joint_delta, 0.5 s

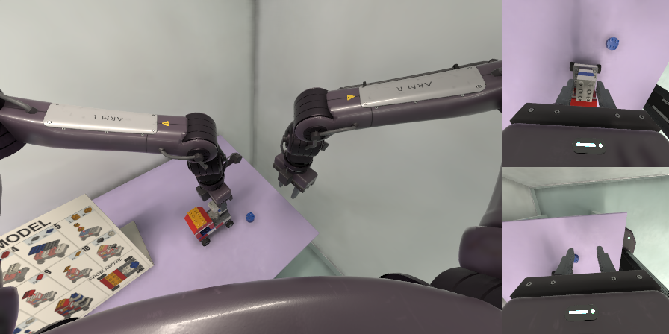R joints 116 40 -122 121 -68 10 45, 402 -157 171, 0 0 -100, -84 -54 0, 43. L joints 104 23 -114 112 -68 5 -60, 403 62 133, 0 0 -100, -84 -54 0, 43. Torso joints 721. Base. Camera 130 -9 663, 60 -7 -80, -12 -99 0

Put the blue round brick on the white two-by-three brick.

R465432526482510490585505 L572532508506479572474500 T501 B500500500
